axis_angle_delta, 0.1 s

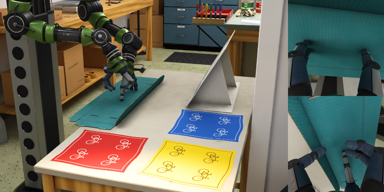R 393 -164 71, 0 0 -100, -99 16 0, 43, tips 0 -31 130, 12 29 130, -12 29 130. L 378 -16 16, 0 1 -100, -1 -100 -1, 126, tips 0 76 145, 12 -74 147, -12 -74 146. Base. Camera 1026 -1645 621, -31 89 -34, 95 33 -1

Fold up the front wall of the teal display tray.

right position: -2.6 -0.4 -0.2; rotation: -0.12 -0.97 0.19 5.3; gripper: 4.4; thumb: 0.0 0.0 0.0; index: 0.0 0.0 0.0; middle: 0.0 0.0 0.0
left position: 0.0 0.1 -1.2; rotation: 0.92 0.22 0.33 1.3; gripper: 11.7; thumb: 0.0 -0.6 0.3; index: 0.0 1.0 0.2; middle: 0.0 0.8 0.3
base: 0.0 0.0 0.0
